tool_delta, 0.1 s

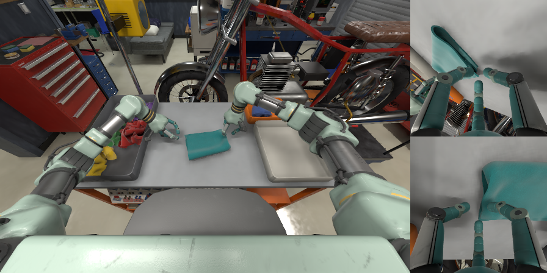R 122 553 464, -13 99 -1, -97 -13 21, 39, tips 0 -27 146, 24 14 146, -24 14 146. L -153 553 437, 57 82 1, -82 57 -1, 21, tips 0 19 147, 16 -9 147, -16 -9 147. Base. Head 0 52. Camera 1488, 0 79 61, 100 0 0

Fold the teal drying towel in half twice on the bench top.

R496498490498502522499t500500501i500500500m499500500 L503501494497500500501t500501501i500500500m500500500 B500500500 E500500
